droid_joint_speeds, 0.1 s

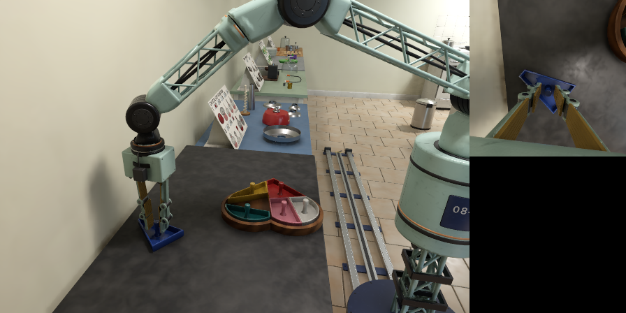R joints 70 64 66 0 50 116, 362 -931 51, 0 1 -100, 11 99 1, 38. Torso joints 227. Base. Camera 1123 -543 646, -89 -18 -42, -20 98 1

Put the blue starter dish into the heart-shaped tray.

[0.00, 0.00, 0.00, 0.00, 0.00, 0.00, 1.00, 0.000, 0.000, 0.000, 0.00]
